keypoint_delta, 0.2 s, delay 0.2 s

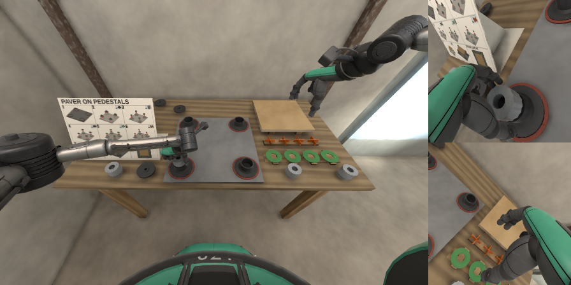R 290 264 405, 0 100 0, -18 0 98, 84, tips 15 -3 125, 24 96 126, 6 97 125, -10 40 66, -21 40 59. L -155 510 362, 0 100 0, 82 0 -57, 76, tips 15 -1 124, 24 -92 126, 6 -92 125, -10 -40 66, -21 -39 60. Base. Head 0 45. Camera 588, 0 75 66, 100 0 0

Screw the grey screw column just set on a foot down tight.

R500500500t500500500i500500500m500500500r500500499l500500500 L500500500491500506509500494t500494500i500506500m500507500r500500499l500501500 B500500500
